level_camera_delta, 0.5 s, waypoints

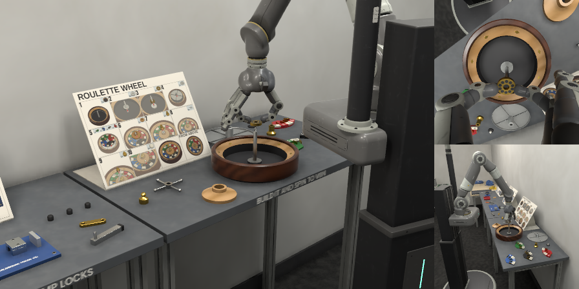R 122 549 1691, 0 100 0, -99 0 -15, 28, tips 0 -27 158, 30 103 173, 0 24 160, -30 95 176. Base. Camera 701, 0 35 94, 100 0 0

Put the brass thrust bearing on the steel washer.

R499555500500500500486t500506497i500500500m500490495r500500500 B500500500
